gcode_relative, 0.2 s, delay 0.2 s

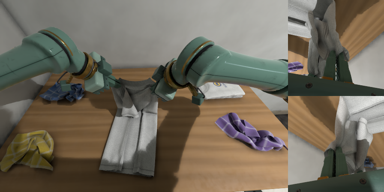R 467 -39 984, 47 33 -82, -84 45 -31, 3. L 486 99 986, 38 -43 -82, 92 23 30, 4. Base. Head 0 50. Camera 179 0 1285, 64 0 -77, 0 -100 0

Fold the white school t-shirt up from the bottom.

T1 G91 G1 X0.0 Y0.0 Z0.0 A0.0 B0.0 C0.0 S3.8
T2 G91 G1 X0.0 Y0.0 Z0.0 A0.0 B0.0 C0.0 S0.0
